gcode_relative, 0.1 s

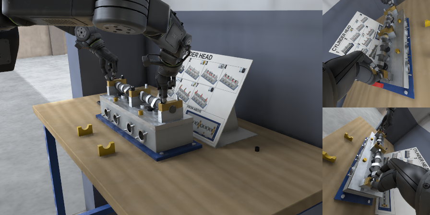R 493 -197 173, 0 -1 -100, 28 96 -1, 1, tips 12 30 104, 13 50 106, 6 36 59, -8 34 53, -17 33 48. L 493 206 172, -1 2 -100, -65 76 2, 1, tips 13 -30 103, 13 -51 105, 5 -37 57, -8 -33 52, -17 -33 47. Base. Camera 1 -1007 442, 49 82 -30, 85 -52 -3

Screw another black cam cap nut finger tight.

T1 G91 G1 X0.0 Y0.0 Z0.0 A0.0 B0.1 C-8.7 S0.1
T1 M100 (ring) 0.0 0.0 -1.4
T1 M100 (little) -0.4 0.0 -1.3
T2 G91 G1 X0.0 Y0.0 Z0.0 A0.0 B-0.1 C-8.7 S0.0
T2 M100 (middle) 0.0 0.0 -0.9
T2 M100 (little) -0.2 0.0 -1.1
